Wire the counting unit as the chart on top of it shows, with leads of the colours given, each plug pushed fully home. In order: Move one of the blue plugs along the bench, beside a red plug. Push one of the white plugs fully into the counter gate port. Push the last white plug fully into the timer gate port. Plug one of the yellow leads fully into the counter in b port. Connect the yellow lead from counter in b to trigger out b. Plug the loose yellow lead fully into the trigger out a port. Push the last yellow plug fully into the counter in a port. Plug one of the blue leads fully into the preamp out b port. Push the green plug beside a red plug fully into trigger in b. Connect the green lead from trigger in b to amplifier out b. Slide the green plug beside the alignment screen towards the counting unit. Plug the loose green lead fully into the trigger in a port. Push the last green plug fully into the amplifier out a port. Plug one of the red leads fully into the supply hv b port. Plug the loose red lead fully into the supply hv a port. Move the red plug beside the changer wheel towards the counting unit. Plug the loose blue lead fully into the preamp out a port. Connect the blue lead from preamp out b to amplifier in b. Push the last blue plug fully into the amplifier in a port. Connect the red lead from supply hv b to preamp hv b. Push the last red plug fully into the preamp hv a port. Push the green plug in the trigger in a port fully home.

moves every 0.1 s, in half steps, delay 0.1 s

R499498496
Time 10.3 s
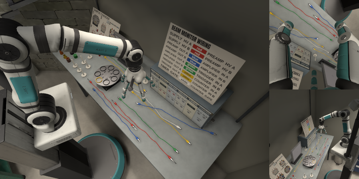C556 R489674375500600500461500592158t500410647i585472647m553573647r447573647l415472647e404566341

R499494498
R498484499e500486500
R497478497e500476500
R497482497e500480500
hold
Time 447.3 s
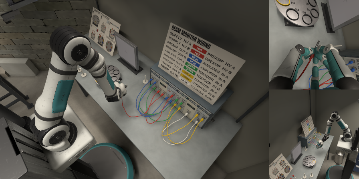C556 R462723409506571571596515477006t500490643i510497643m505507642r495515645l488491645e442579349

R588470460499534498500
R592476459499534498500
R595480460500536500500
R593486463500536500500
R596496464500534500500
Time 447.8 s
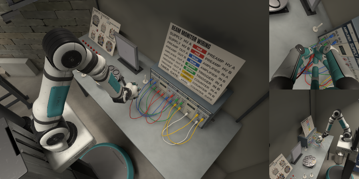C556 R488715399529571565583515447006t500490643i510497643m505507642r495515645l488492645e443575338

R598504466501534502500
R601510469501534502500
R602514473499532504500
R598526485500532506500
R586536496502530506500
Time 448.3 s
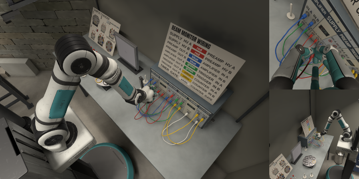C556 R515717390545572553563517424006t500490643i510497643m505507642r495515645l488492645e451579336

R562536505500524506500
R540530509500516506500
R517516508
R502504501500502500500
hold
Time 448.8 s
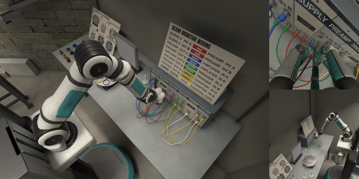C556 R531725391550574544546521414006t500490643i510497643m505507642r495515645l488492645e459588340

hold
hold
hold
hold
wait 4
R506500507503500497500
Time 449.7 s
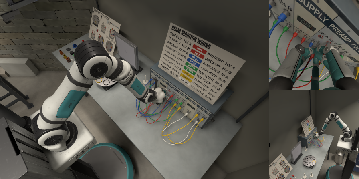C556 R531725391550574544546520414006t500490643i510497643m505507642r495515645l488492645e459588341

R512502513507500494500
R514500513
R511498509
R508498506
R508498506
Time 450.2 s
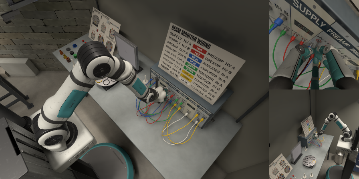C556 R534726394552572546547522414006t500490643i510497643m505507642r495515645l488492645e461590342

R508498506
R508498506
R509496508l510508494
R509496508
R508498506
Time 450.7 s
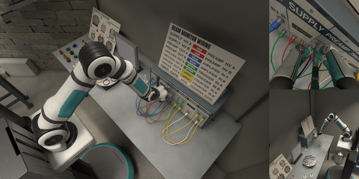C556 R536726396552572546547522414006t500490643i510497643m505507642r495515645l488492645e461591343

hold
hold
hold
hold
hold
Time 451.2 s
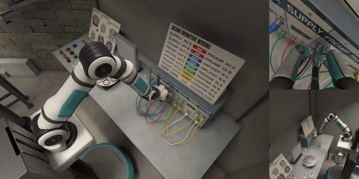C556 R537726396552572546547522414006t500490643i510497643m505507642r495515645l488492645e462591343

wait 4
R498498499511500488500r505488493l510507493
R495500495521500477500t500501499i496501497m498497498r502491495l507506495
R496502493522500475500t500492501i506498501m504506501r497499499l497503499
R496500493522500475500t500485503i514496503m510513504r491506501l489500502
R496500493524500474500t500485503i514496504m510514504r490507502l488499502
